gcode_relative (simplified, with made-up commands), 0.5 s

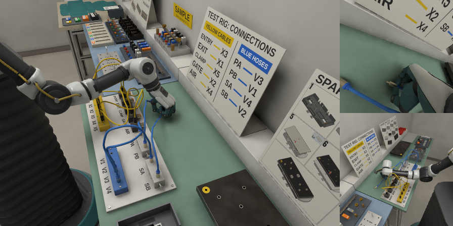R 474 -429 853, -16 14 -98, 55 -81 -20, 0, tips 17 35 105, 19 56 107, 7 43 73, -10 41 66, -21 39 59. Base. Camera -41 -965 1480, 56 53 -64, 69 -72 0

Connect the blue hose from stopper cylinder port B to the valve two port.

G91 G1 X2.8 Y-4.1 Z15.7 A0.0 B0.0 C0.0 S0.2
M100 (thumb) 2.2 12.5 -8.0
M100 (index) 3.0 -10.5 -7.9
M100 (middle) 0.1 0.1 -3.8
M100 (ring) -0.4 -0.1 -4.3
M100 (little) 0.4 0.7 -3.8
